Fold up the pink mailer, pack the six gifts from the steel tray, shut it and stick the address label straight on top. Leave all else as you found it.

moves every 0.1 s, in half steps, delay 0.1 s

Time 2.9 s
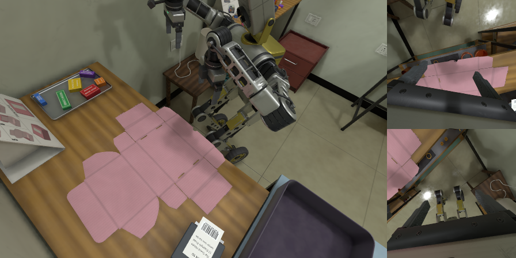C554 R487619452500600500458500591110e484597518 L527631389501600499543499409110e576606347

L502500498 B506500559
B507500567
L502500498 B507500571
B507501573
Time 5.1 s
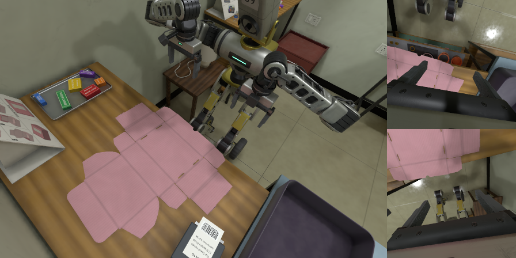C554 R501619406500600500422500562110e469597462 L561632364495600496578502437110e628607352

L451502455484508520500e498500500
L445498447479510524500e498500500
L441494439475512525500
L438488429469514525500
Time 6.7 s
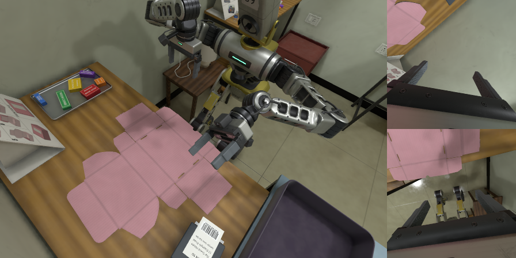C554 R501619406500600500422500562110e469597462 L516605304433520429535424445110e622613350

L462456495397522466500e492518496
L460470511395522462500e490516496
L459488523395522458500e490518496
L461504535395524454500
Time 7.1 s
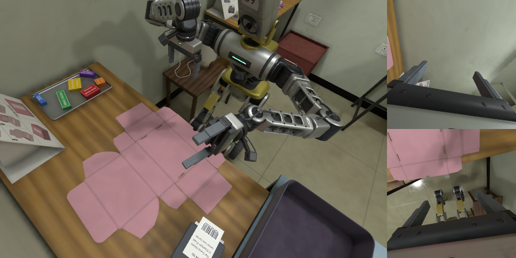C554 R501619406500600500421500562110e469597462 L508595302421487440509401510110e620616349

L465516547399528454500
L467528555405532454500
L465542563413534454500
L460554573421538454500
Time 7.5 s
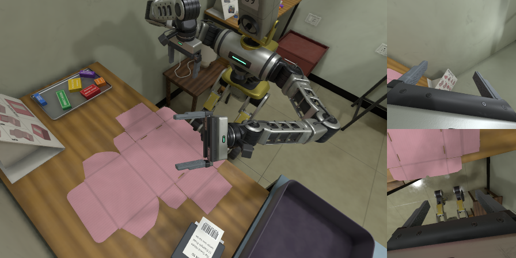C554 R501619406500600500422500562110e469597462 L500598311406482471489436576110e620618349

L464566571429538452500e472492501
L475578559433536449500e468492501
L489588542437534445500e470492503
L501592526441530445500e468490503
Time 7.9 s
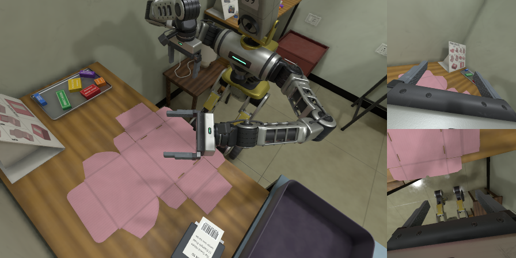C554 R501619406500600500422500562110e469597462 L493611326401510501499489599110e615617349

L514590512445526445500e472494503
L526588497449524445500e476492505
L534582485455522447500e472490505
L541574477459518447500e478490506
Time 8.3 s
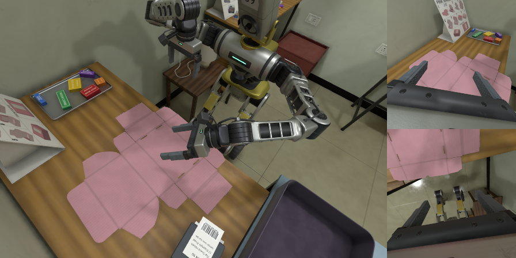C554 R501619406500600500422500562110e469597462 L495631329414551507523526594110e609615350

L547562473463514449500e476492505
L549550469467512453500e480494504
L549540467471510455500e480492506
L551532467475506459500e482494504
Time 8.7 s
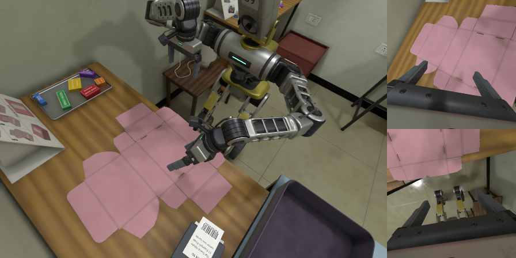C554 R501619406500600500421500562110e469597462 L505644323439579498546537581110e604614350

L549524469479504462500e484496504
L545516473481502466500e488494504
L539510477485502470500e486496504
L534506481487502476500e490498502
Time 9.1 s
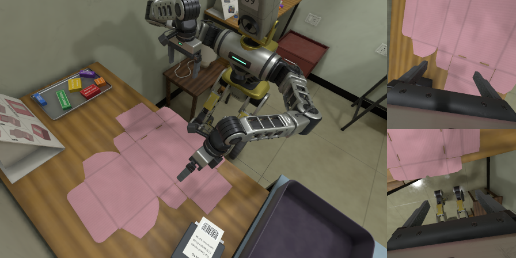C554 R501619406500600500422500562110e469597462 L515650316463592486559535573110e601613351

L526504483492500480500e490496504
L520502488494500484500e492496504
L514500494496500490500e498498502
Le500502500
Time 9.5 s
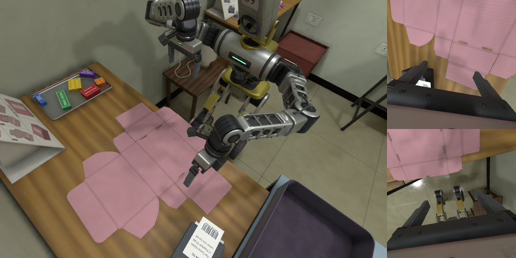C554 R501619406500600500421500562110e469597462 L521651313477595479565531570110e599612352

hold
hold
L500500500
hold
R488514492498512500460e496498510 L500504500500500500460
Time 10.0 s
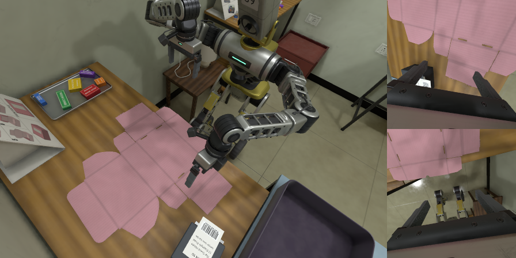C554 R501619406500600500422500562110e469597462 L522651313479595478565530570110e599612352

R465546475492536500460e489496528 L500514500500500500460
R445570463488556498460e483502536 L498522500500500500460
R437580459486562498460e481516526 L498524498500500500460
R437580457486564498460 L500524498500498500460
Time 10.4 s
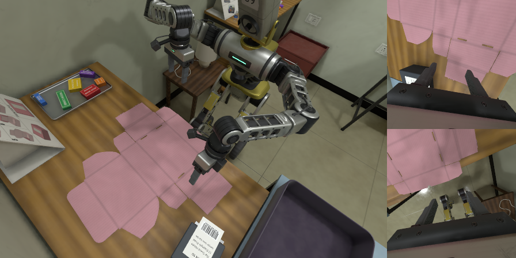C554 R494628401499600495438503578068e467597466 L522653313479595478565530570065e599613352

R437578457486564500462 L500522500500498500466
R437574457486564500500 L500518500
R437568459484564500500 L500514500
R437562459484564498500 L500514500
